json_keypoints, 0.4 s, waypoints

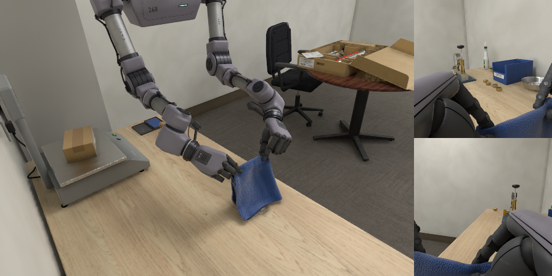R 602 -63 135, 21 65 -73, 94 7 33, 1, tips 15 31 124, 21 50 125, 5 45 62, -12 43 56, -28 40 51. L 593 50 135, 22 -62 -76, -94 6 -32, 1, tips 15 -31 124, 21 -49 125, 5 -45 63, -12 -43 56, -28 -40 51. Base. Camera 1152 -436 649, -77 39 -51, 49 87 -7
{"right": {"points": [576.7, -141.0, 223.2, 591.8, -64.1, 131.7, 612.0, -62.6, 138.8], "thumb": [15.0, 31.0, 124.1], "index": [20.6, 49.9, 125.5], "middle": [5.0, 45.0, 62.3], "ring": [-11.8, 43.0, 55.9], "little": [-27.7, 39.9, 50.6]}, "left": {"points": [566.4, 124.0, 225.9, 582.9, 50.7, 131.8, 602.4, 49.4, 138.5], "thumb": [14.9, -31.5, 124.0], "index": [20.6, -49.3, 125.3], "middle": [5.0, -44.9, 62.7], "ring": [-11.8, -42.9, 55.7], "little": [-27.7, -40.1, 50.9]}, "base": [0.0, 0.0, 0.000]}

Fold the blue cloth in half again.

{"right": {"points": [519.0, -146.7, 180.5, 533.0, -69.4, 89.2, 551.9, -68.0, 95.5], "thumb": [15.9, 43.6, 120.5], "index": [19.7, 36.2, 119.6], "middle": [5.0, 44.2, 63.0], "ring": [-11.7, 43.1, 55.9], "little": [-27.4, 39.6, 50.7]}, "left": {"points": [507.4, 119.5, 182.8, 523.1, 45.9, 88.7, 542.0, 44.7, 95.0], "thumb": [15.7, -43.1, 121.0], "index": [19.6, -37.1, 120.2], "middle": [5.0, -44.7, 62.8], "ring": [-11.6, -43.0, 55.7], "little": [-27.5, -40.2, 50.8]}, "base": [0.2, 0.0, 0.000]}
